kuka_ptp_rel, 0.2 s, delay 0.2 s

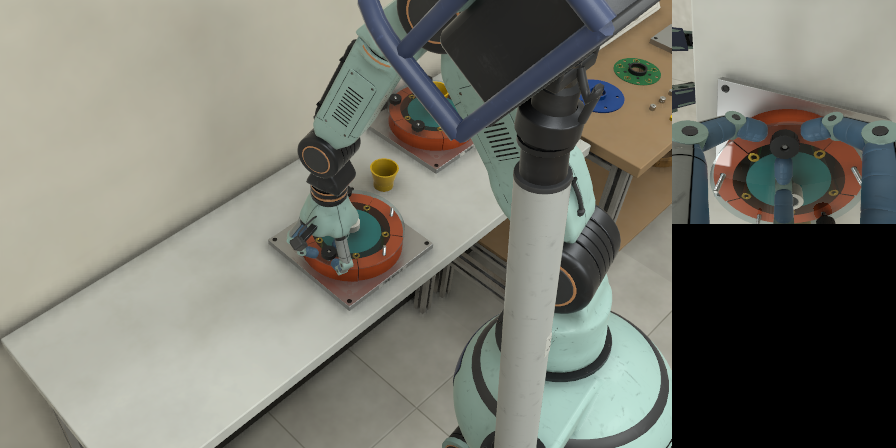R joints -4 21 129 -2 23 30, 355 26 893, 0 0 -100, 91 -42 0, 35, tips 0 -25 132, 22 13 133, -22 12 132. Torso joints 288. Base. Camera -211 755 1932, 42 -55 -72, -79 -61 1

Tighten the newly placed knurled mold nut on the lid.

PTP_REL {A1 0.04, A2 0.00, A3 0.00, A4 0.28, A5 -0.05, A6 -22.96}
GRIP(34.3)
